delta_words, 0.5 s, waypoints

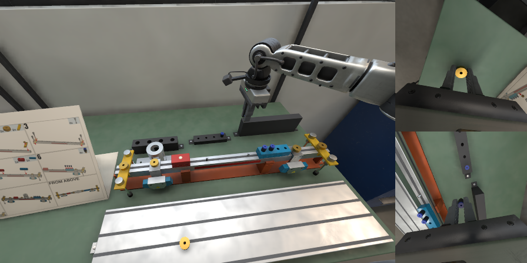R 172 349 415, 0 100 0, -12 0 99, 13. L -577 494 -2, 0 100 0, -37 0 93, 25. Base. Head -7 46. Camera 506, 0 72 70, 100 0 0

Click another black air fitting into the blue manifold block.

R right 81 near 93 tipaway 0 close 13 L right 0 close 24 B500500500
